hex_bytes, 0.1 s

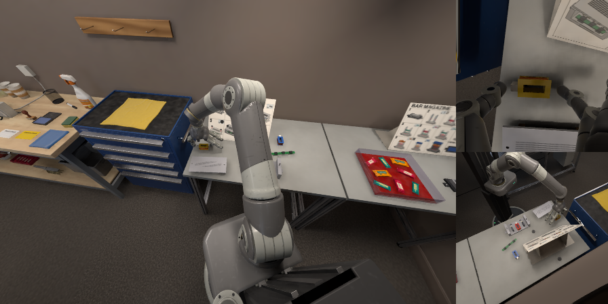R -168 748 673, 0 99 14, 100 0 -1, 92, tips 0 -59 176, 30 124 157, 0 57 178, -30 124 157. Base. Camera 788, 0 78 63, 100 0 0

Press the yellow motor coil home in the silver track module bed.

805803829800800800653800800800800800800800800800800800800800800800
